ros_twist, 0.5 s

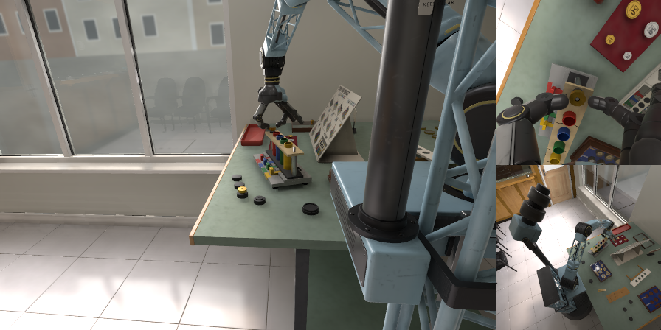R 745 384 143, 1 0 -100, 53 -85 0, 31, tips 0 -28 158, 30 124 157, 0 26 160, -30 125 157. Base. Camera -404 337 441, 92 13 -38, 12 -99 -5

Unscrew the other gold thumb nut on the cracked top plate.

twist: {linear: {x: -0.003, y: 0.001, z: 0.000}, angular: {x: 0.01, y: 0.01, z: -1.76}}
gripper: {position: 0.031}
thumb: {thumb_x: 0.000, thumb_y: 0.000, thumb_z: 0.000}
index: {index_x: 0.000, index_y: 0.000, index_z: 0.000}
middle: {middle_x: 0.000, middle_y: 0.000, middle_z: 0.000}
ring: {ring_x: 0.000, ring_y: 0.000, ring_z: 0.000}
cmd_vel: {linear: {x: 0.000, y: 0.000}, angular: {z: 0.000}}
